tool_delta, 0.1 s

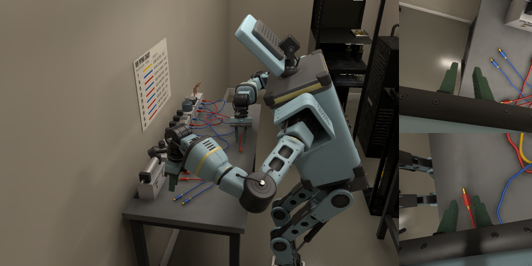R 177 858 1463, -5 91 -41, -99 0 12, 28. L -123 729 948, -16 99 4, 21 0 98, 28. Base. Camera 916, -2 48 88, 100 4 0

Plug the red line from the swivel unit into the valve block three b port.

R499500503500501500500 L500500500
